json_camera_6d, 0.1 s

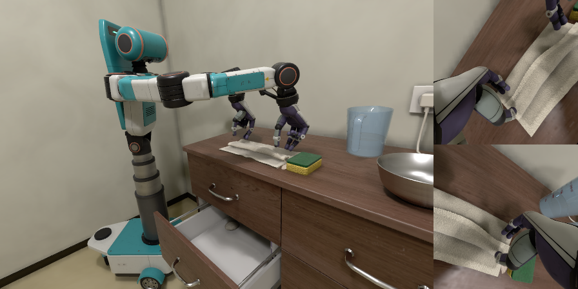R 220 1 695, -29 95 11, 85 20 49, 40, tips 15 20 122, 24 75 123, 6 75 123, -9 31 78, -19 32 70. L 98 -41 858, -29 95 12, -87 -21 -45, 40, tips 15 -20 122, 23 -75 123, 7 -75 123, -8 -32 78, -18 -32 70. Camera 1097, -8 -95 -30
{"right": {"position": [0.220, 0.001, 0.695], "rotation": [-0.439, -0.236, 0.867, 0.851, 0.201, 0.485], "gripper": 0.040, "thumb": [0.015, 0.020, 0.122], "index": [0.024, 0.075, 0.123], "middle": [0.006, 0.075, 0.123], "ring": [-0.009, 0.031, 0.078], "little": [-0.019, 0.032, 0.070]}, "left": {"position": [0.098, -0.041, 0.858], "rotation": [0.403, 0.238, -0.884, -0.868, -0.208, -0.452], "gripper": 0.040, "thumb": [0.015, -0.020, 0.122], "index": [0.023, -0.075, 0.123], "middle": [0.007, -0.075, 0.123], "ring": [-0.008, -0.032, 0.078], "little": [-0.018, -0.032, 0.070]}}

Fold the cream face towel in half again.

{"right": {"position": [0.221, 0.000, 0.697], "rotation": [-0.440, -0.235, 0.867, 0.851, 0.199, 0.486], "gripper": 0.040, "thumb": [0.015, 0.020, 0.122], "index": [0.024, 0.075, 0.123], "middle": [0.006, 0.075, 0.123], "ring": [-0.009, 0.031, 0.078], "little": [-0.018, 0.032, 0.070]}, "left": {"position": [0.099, -0.041, 0.860], "rotation": [0.404, 0.238, -0.883, -0.867, -0.207, -0.453], "gripper": 0.040, "thumb": [0.015, -0.020, 0.122], "index": [0.023, -0.075, 0.123], "middle": [0.007, -0.075, 0.123], "ring": [-0.009, -0.031, 0.077], "little": [-0.018, -0.032, 0.070]}}
